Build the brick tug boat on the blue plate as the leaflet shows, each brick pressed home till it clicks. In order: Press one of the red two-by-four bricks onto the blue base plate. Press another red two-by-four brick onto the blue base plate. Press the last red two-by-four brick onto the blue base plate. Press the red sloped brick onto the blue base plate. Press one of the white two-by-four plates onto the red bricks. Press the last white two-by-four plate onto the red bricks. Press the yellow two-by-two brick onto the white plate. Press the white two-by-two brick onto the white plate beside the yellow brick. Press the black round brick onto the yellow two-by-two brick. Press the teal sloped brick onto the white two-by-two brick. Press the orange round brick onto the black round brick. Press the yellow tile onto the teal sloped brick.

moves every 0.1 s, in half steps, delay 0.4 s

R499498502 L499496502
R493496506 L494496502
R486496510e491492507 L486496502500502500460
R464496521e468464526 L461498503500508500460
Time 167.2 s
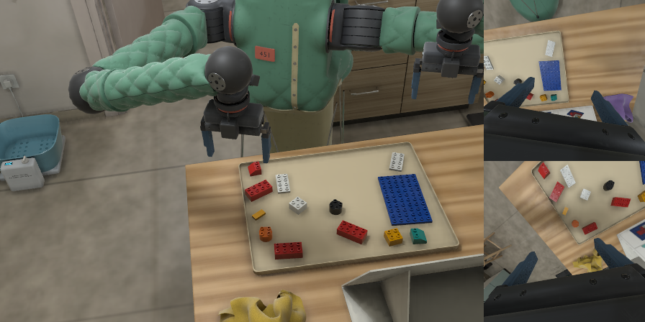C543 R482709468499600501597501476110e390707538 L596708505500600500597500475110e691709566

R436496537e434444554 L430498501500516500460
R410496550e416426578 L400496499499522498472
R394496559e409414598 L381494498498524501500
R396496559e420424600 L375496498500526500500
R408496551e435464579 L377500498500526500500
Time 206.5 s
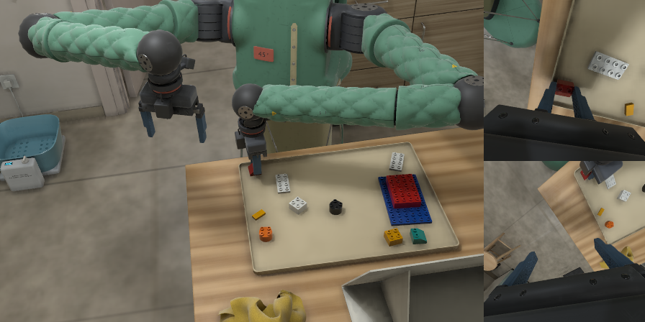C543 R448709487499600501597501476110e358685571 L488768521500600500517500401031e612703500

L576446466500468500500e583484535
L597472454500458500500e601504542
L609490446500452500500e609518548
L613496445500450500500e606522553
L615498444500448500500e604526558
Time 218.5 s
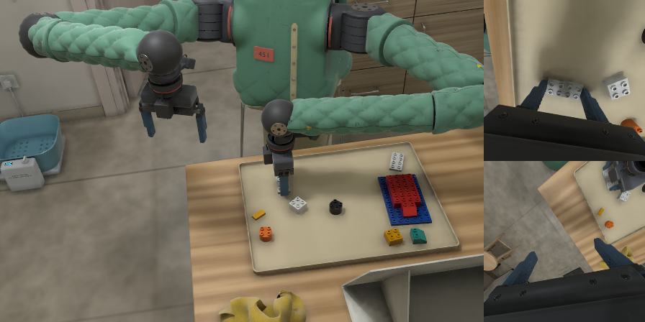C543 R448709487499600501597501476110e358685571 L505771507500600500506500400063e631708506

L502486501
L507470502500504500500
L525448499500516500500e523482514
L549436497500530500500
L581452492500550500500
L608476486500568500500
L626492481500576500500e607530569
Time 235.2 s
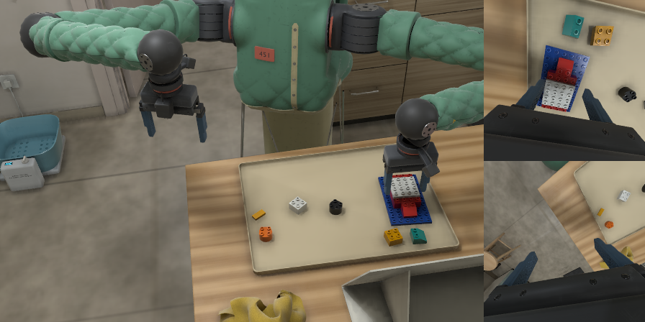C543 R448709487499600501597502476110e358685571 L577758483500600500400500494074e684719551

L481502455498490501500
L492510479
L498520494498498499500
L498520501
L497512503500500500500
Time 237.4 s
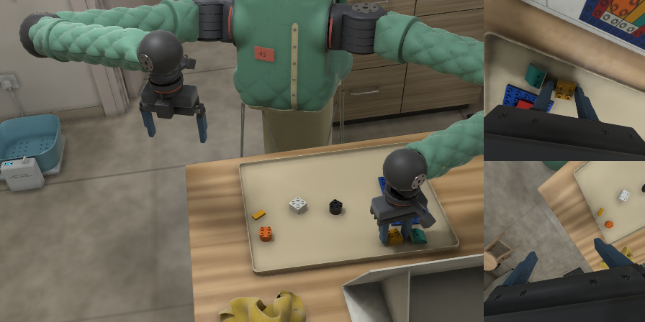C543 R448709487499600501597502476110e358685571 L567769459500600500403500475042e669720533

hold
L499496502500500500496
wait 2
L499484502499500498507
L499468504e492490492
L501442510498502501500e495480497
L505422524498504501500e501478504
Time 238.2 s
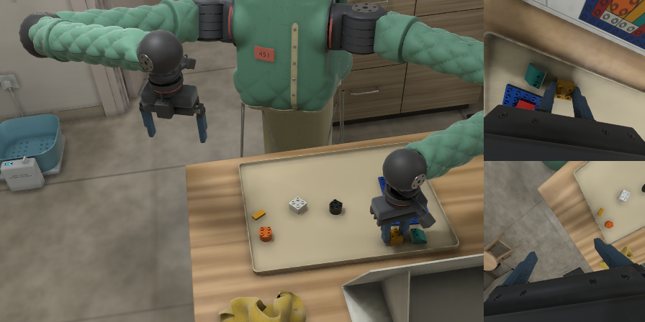C543 R448709487499600501597502476110e358685571 L567769459499600500403500476031e669720533

L515426554500508500500e513484517
L526448584502514499500e534492538
L532472605502518499500
L533488617502520499500
L532496612502518499500
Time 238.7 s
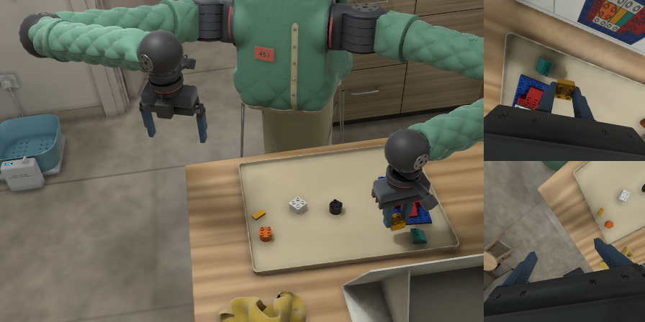C543 R448709487499600501597502476110e358685571 L568756462500600499403500478031e670716534

L527502596502516499500
L518514563502512499500
L510526535
L502530516
L500526506
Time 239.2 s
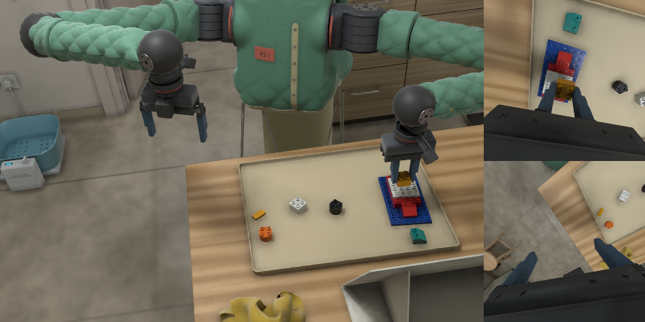C543 R448709487499600501597502476110e358685571 L578752492500600499400500495031e685719553

L499514502
hold
hold
hold
hold
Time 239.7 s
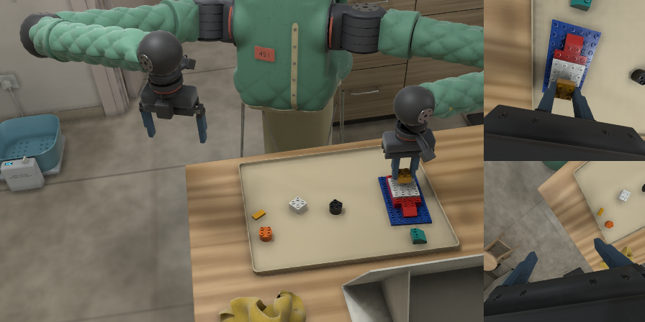C543 R448709487499600502597502476110e358685571 L579759497500600500400500498031e688721557

L501500502500502500490
L501504502
L499504502
L499504502e499496496
hold
L499498502498502501500
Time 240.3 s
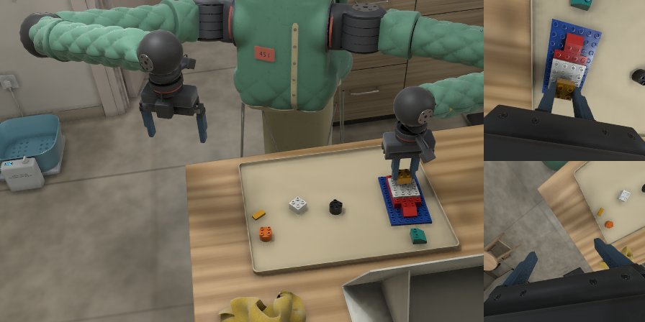C543 R448709487499600501597502476110e358685571 L579759497500600500400500498031e688721557

hold
L499498502500500500500
hold
hold
L497500503
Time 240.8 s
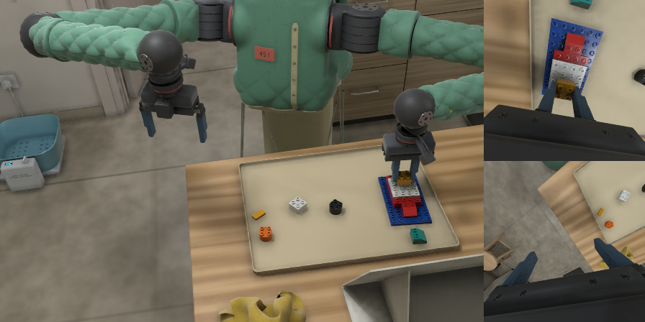C543 R448709487499600501597502476110e358685571 L579760497500600499400500499030e688721557

L497500505
L498502507
hold
L499506504
L499512504
L499514504
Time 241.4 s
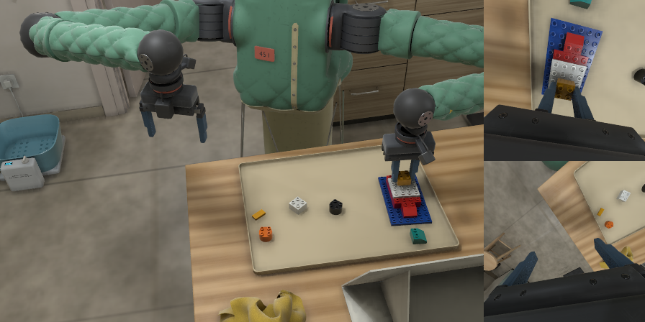C543 R448709487499600501597502476110e358685571 L579760497500600500400500499030e688721557

L499516504
hold
hold
L499508504
L499502504
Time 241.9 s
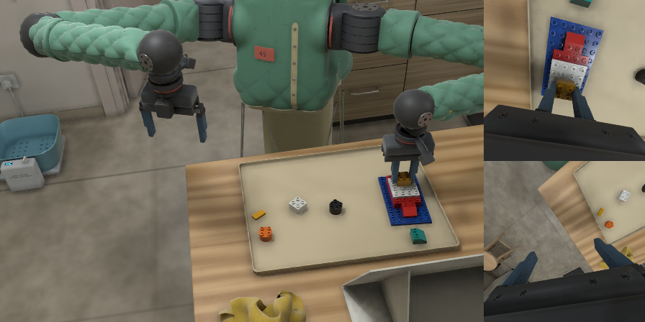C543 R448709487499600501597502476110e358685571 L579761497500600499400500499030e688721558

L499500504
hold
hold
hold
L499496502
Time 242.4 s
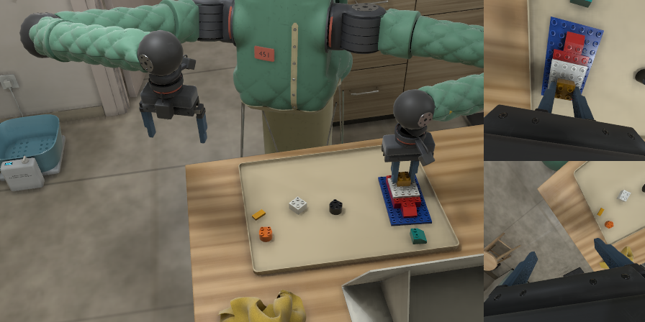C543 R448709487499600502597502476110e359685571 L579761497500600500400500499030e688721558

hold
hold
hold
L499496502500500500515
L499496502500500500511
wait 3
L499490502
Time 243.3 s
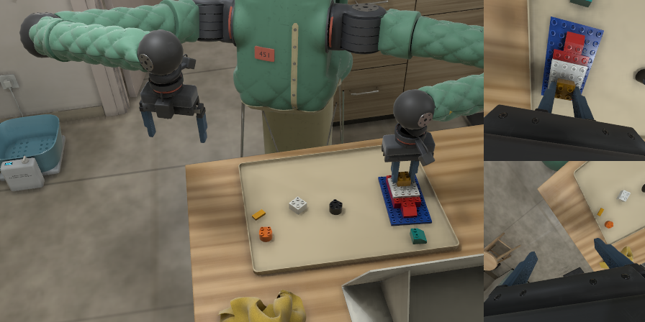C543 R448709487499600501597502476110e358685571 L579761497500600500400500499031e688721557

L499480502
L497464503
L497448503
L485454500500496500500
L466476497500490500500
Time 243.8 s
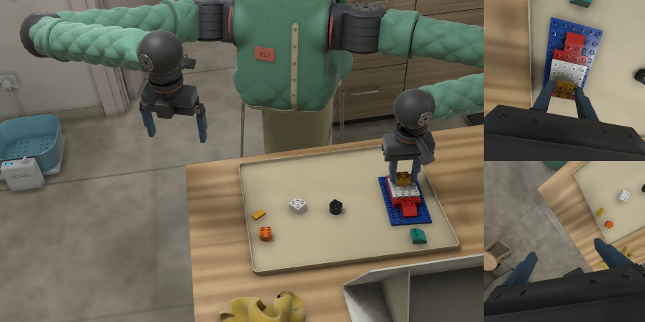C543 R448709487499600501597502476110e358685571 L579760497500600500400500499041e688721557

L438490493500480500500
L409494488500470500500e437476418
L390496485500466500500e421472406
L381496484500462500500e412474402
L381496484500462500500e407478406
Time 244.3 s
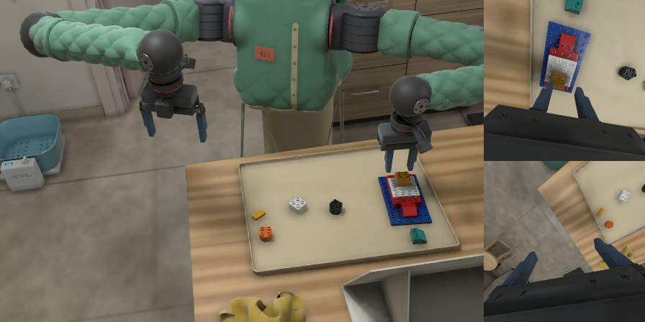C543 R448709487499600501597502476110e358685571 L572751496499600500400499491041e683718550

L384496485498462501500e403478413
L381498484498462501500e395480415
L379498482500462500500e392480420
L394502484500466500500
L412510490498472501500
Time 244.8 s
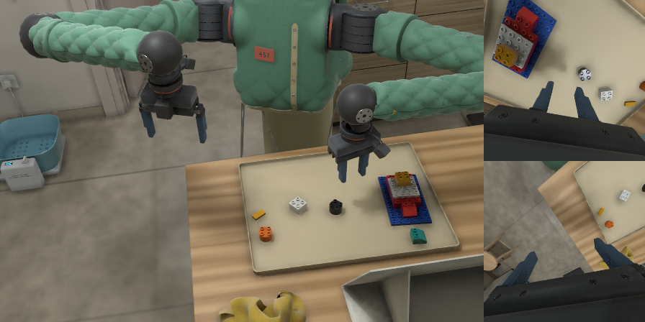C543 R448709487499600502597502476110e358685571 L541751491500600500410500457041e660710526

L443532495499480502500
L470552498499490502500
L491548498e484522488
L499530502
L501512502
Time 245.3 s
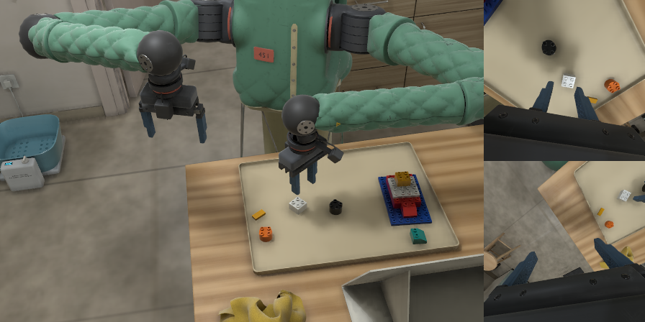C543 R448709487499600501597501476110e359685571 L515755487500600500426500433041e638707511

L501504502500500500500
hold
hold
hold
hold
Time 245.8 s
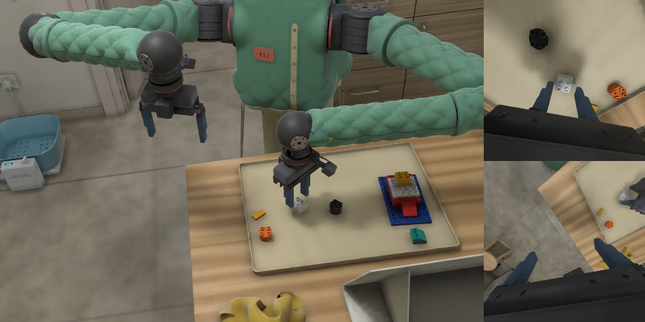C543 R448709487499600501597502476110e358685571 L513763486500600500426499432041e637710509

hold
L501498504
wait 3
L501502502
L501508502
L501518504
L501524504
L501520502
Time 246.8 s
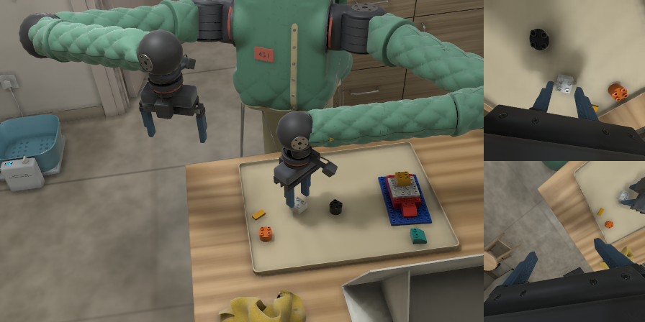C543 R448709487499600501597502476110e358685571 L514763487500600500426500432041e638710510

L501510502
L499504502
hold
hold
L501496502500500500487
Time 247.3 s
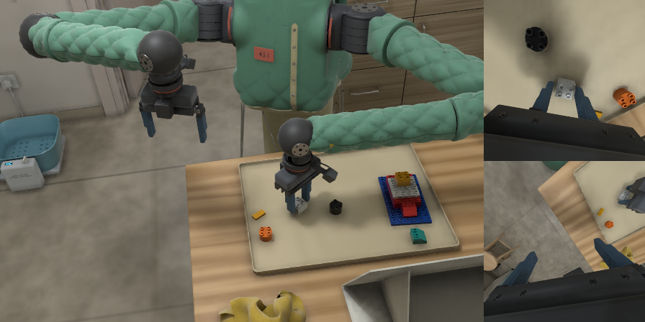C543 R448709487499600501597502476110e358685571 L514768487500600500426500432041e638713509

hold
hold
hold
hold
L499498502500500500496
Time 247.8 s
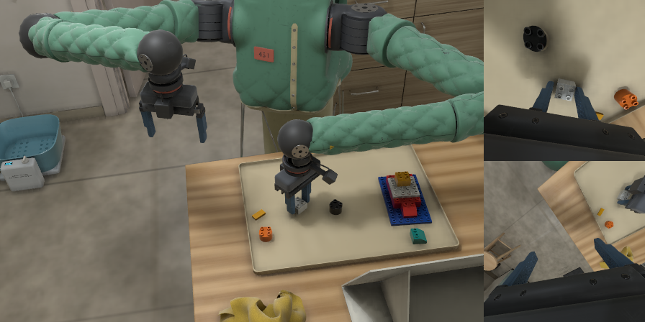C543 R448709487499600501597502476110e358685571 L514769487500600500426500432040e638713509

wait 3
L501488502500500500507
L503474503
L518448503500506500500
L538428504500512500500e524476518
L568424504500522500500e549480534
L593432505500530500500e570488549
L612458506499536498500
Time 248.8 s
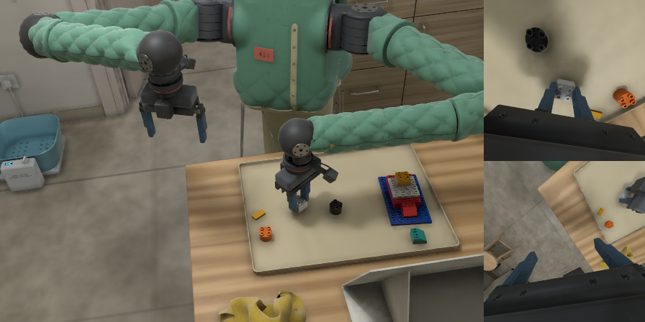C543 R448709487499600501597502476110e358685571 L514767487500600500426500432031e639712510

L618478504499538498500
L617492502500538500500
L615496503500538500500e578524571
L618498504499538498500e576520576
L612498506499536498500
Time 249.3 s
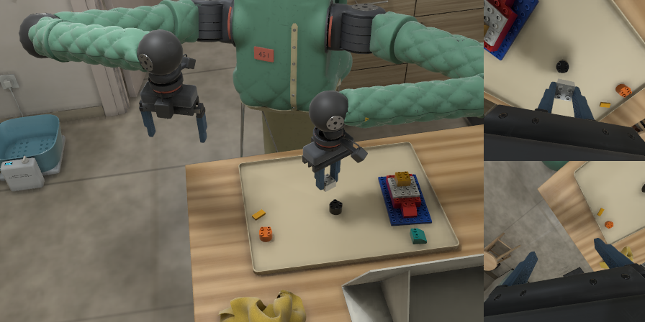C543 R448709487499600501597501476110e358685571 L538750488500600499411499454031e661710526

L602500507499532498500
L578498505499524498500
L546500501501516498500
L521504500502508499500
L505512503
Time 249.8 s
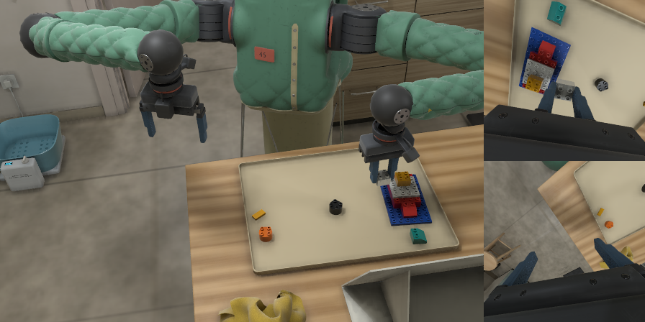C543 R448709487499600501597502476110e358685571 L567750488499600499401499485031e678715544

L501516504
hold
L499500502
hold
hold
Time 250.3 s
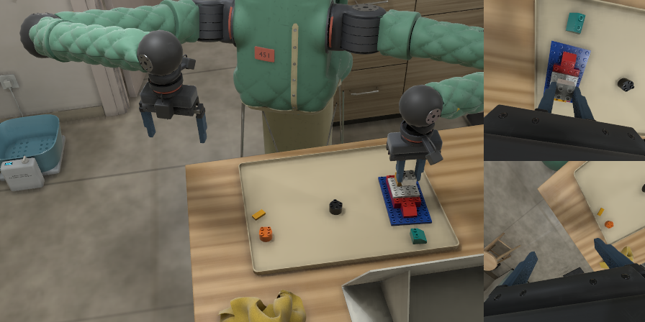C543 R448709487499600502597501476110e358685571 L579753488500600500400500498031e685719553

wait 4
L497498503
hold
hold
hold
L499500502498500501490
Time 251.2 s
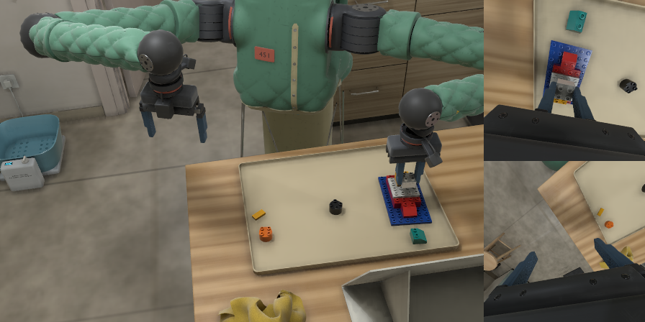C543 R448709487499600501597502476110e358685571 L580754488500600500400500498031e685719553

L499508502
L499520502
L499528502
L499522502
L499512502
L499502502
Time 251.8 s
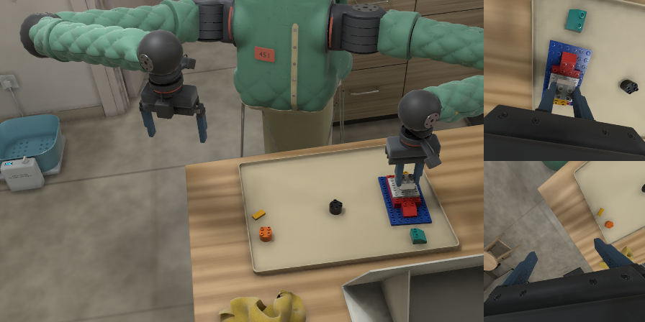C543 R448709487499600501597502476110e358685571 L579757488499600500400499498030e685720553

hold
L499500502
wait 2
L501498502
L501498504
hold
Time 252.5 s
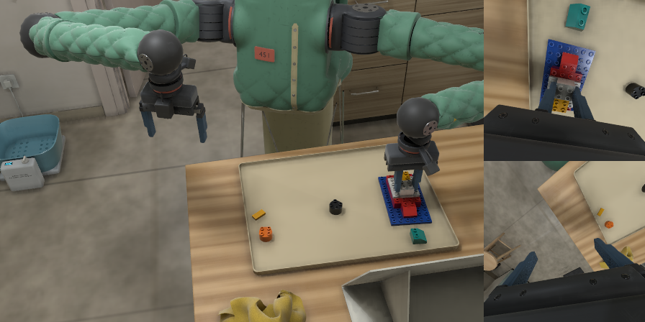C543 R448709487499600501597502476110e358685571 L579760488500600500400499498030e686721553

L500498506
L500500506
hold
L499504504e491494490
L499510502
L499514502
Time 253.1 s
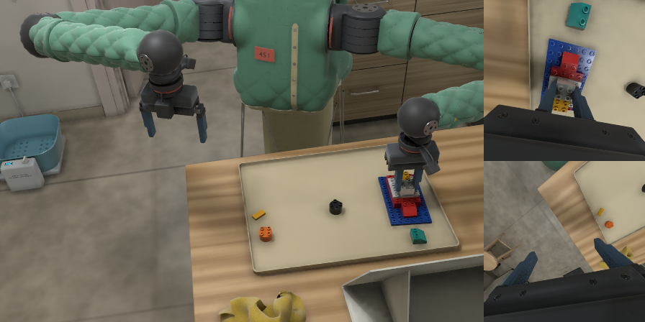C543 R448709487499600501597502476110e358685571 L580761489499600499400499498030e686722554

L499516502
L499514502
hold
L499506504
L499500504
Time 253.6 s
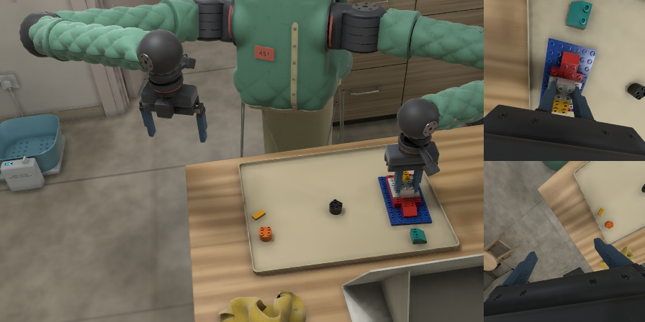C543 R448709487499600501597501476110e358685571 L579761489500600499400500498030e686721554

L499498504
hold
hold
hold
L499498504500500500514
L499498502500500500511
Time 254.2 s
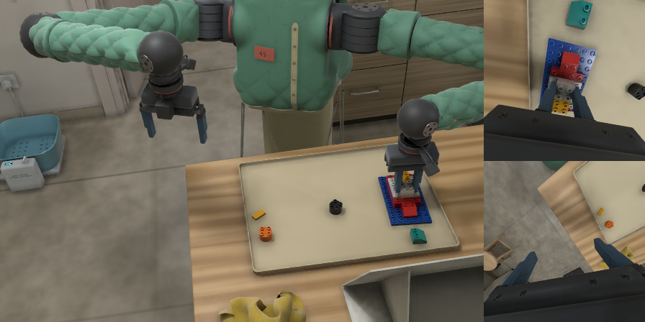C543 R448709487499600502597502476110e358685571 L579761489499600500400499498030e686721554

hold
hold
L499494502
L499484502
L499472502
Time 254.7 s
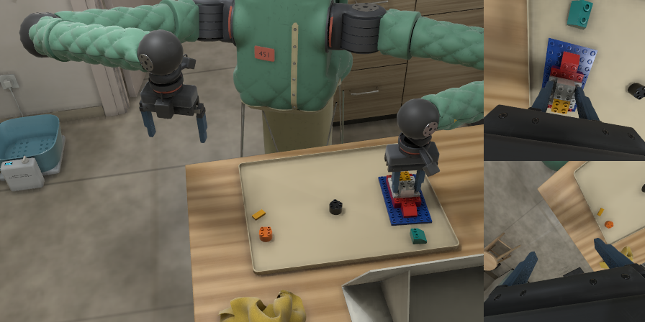C543 R448709487499600501597502476110e358685571 L580762489499600500400499498044e686721554

L499456502
L494448502500498500500
L477460498500488500500
L455482496499476498500
L423494493499460498500e447480432
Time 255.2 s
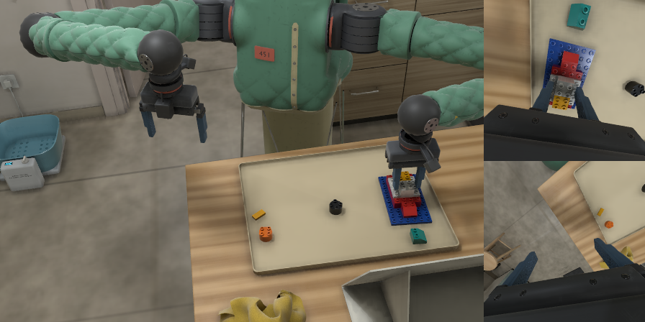C543 R448709487499600501597502476110e358685571 L580758489499600500400499498041e686720554

L395496490500446500500e430472416
L382496488500438500500e418472409
L382494486500436500500e410476409
L392500487500440500500e415482420
L408512491499450502500e426490436
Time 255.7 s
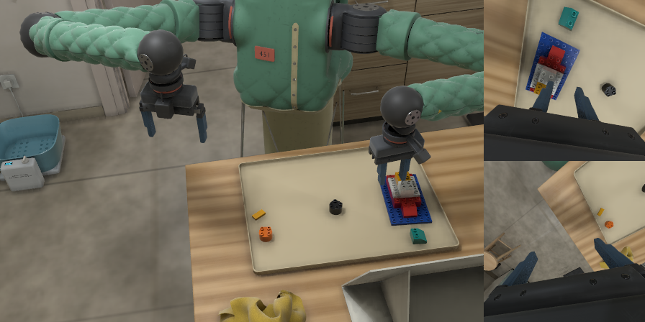C543 R448709487499600501597502476110e358685571 L567752487500600500403500474041e679716545

L441534496499468502500
L471552500498484501500
L492546502500494500500
L497530503
L499512502
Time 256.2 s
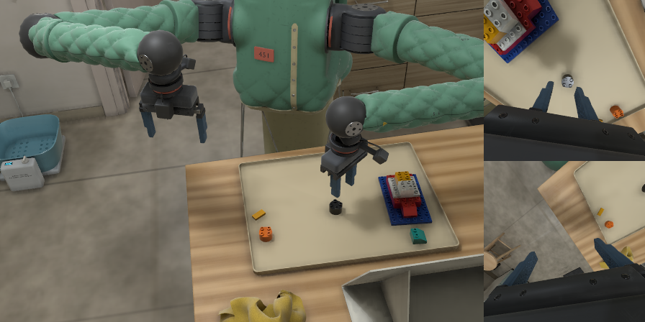C543 R448709487499600501597502476110e359685571 L537755483500600500431500428041e657710523

hold
L499498504
hold
hold
hold
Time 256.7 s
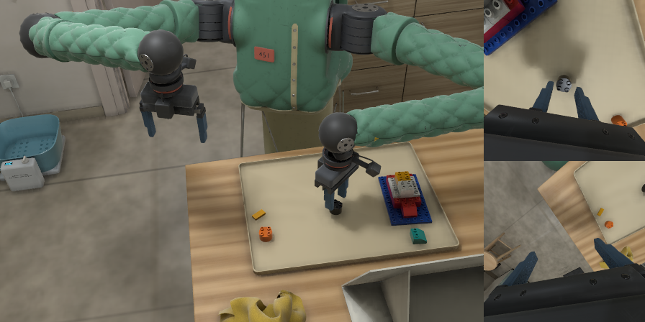C543 R448709487499600501597502476110e358685571 L536763483500600500433500426041e656714522

hold
L499502502
L501508502
L501518502
L500524500
L500520500
L499512502e492502494
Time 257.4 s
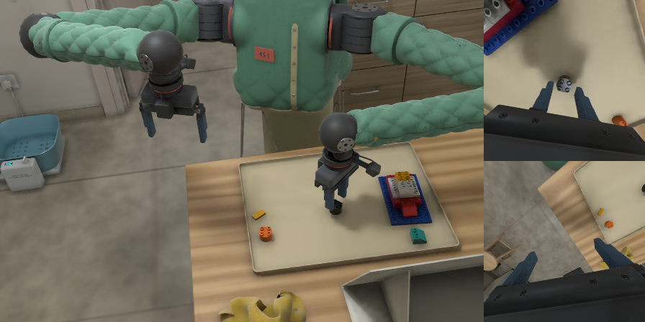C543 R448709487499600501597502476110e358685571 L536764483500600500433500426041e656714522

hold
hold
hold
L501496502500500500487
hold
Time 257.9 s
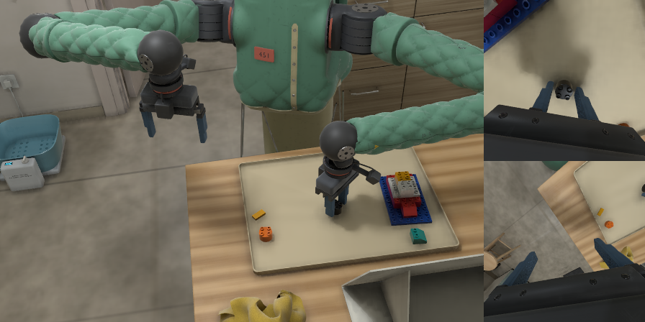C543 R448709487499600502597502476110e358685571 L537769483500600500433500426041e657716522

hold
hold
hold
hold
L499498502498500501497
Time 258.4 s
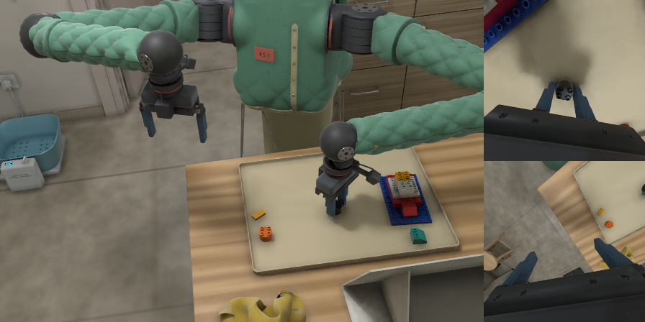C543 R448709487499600501597502476110e359685571 L537769483500600500433500426031e657715522

hold
L499496502
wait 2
L499486502
L503470503500496500500
L521446509500488500500
L545426519500476500500
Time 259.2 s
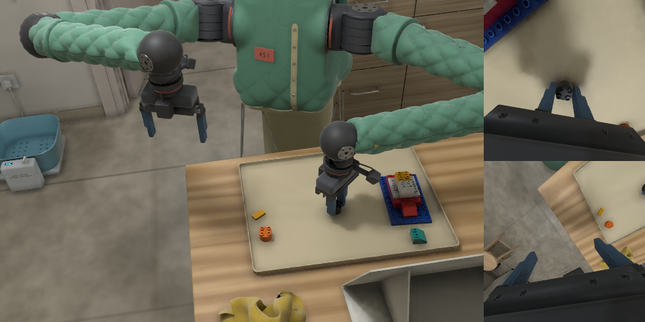C543 R448709487499600501597502476110e358685571 L537769483500600499433499426031e657716522

L575422529500462500500
L597434535502450499500e567488566
L613460539502442499500
L613484539499440498500
L603496535501446498500
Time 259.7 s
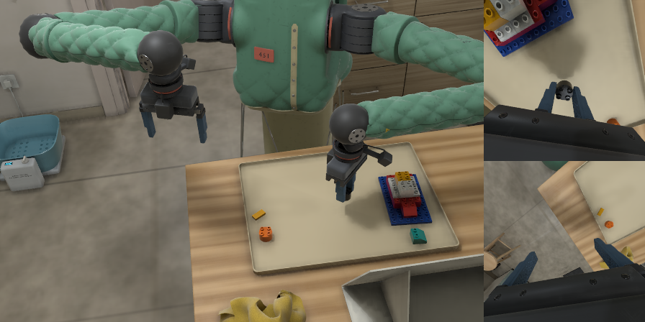C543 R448709487499600501597502476110e359685571 L544757486499600499443499418031e661713526

L583498530502456499500
L554502520500470500500
L526504511500484500500
L510510506
L502516501
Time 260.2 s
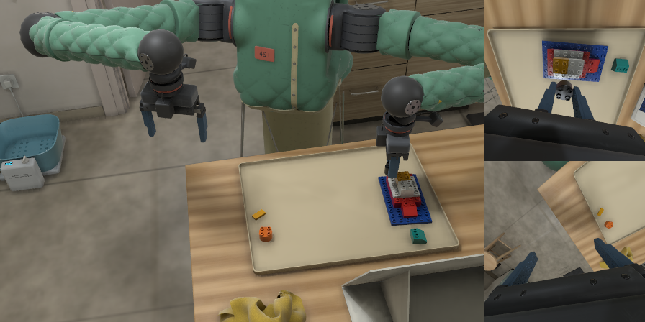C543 R448709487499600501597502476110e358685571 L575750496500600500495500400031e685716553

L501512502499500498500
L499502502
hold
hold
hold
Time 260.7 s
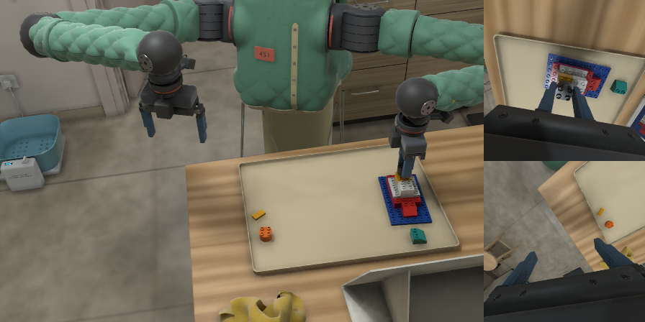C543 R448709487499600502597502476110e358685571 L578754497500600500502500400031e688718557

L499500502500500500490
L499504502500500500490
L499506504500500500490
L497504505
L497502503
L499500502
